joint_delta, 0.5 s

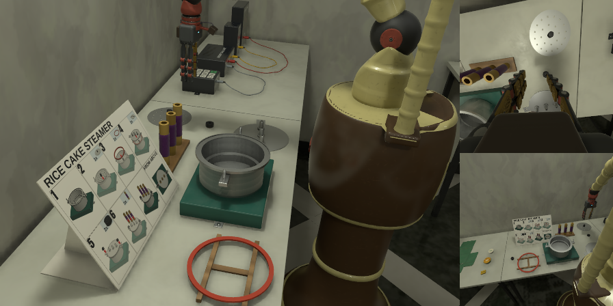R joints 11 33 20 82 0 45 -11, 668 -125 223, -1 0 -100, 0 -100 0, 50. Torso joints 330. Base. Camera 141 1211 760, 22 -83 -51, -95 -30 6

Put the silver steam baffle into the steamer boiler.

R524652466347498528477499
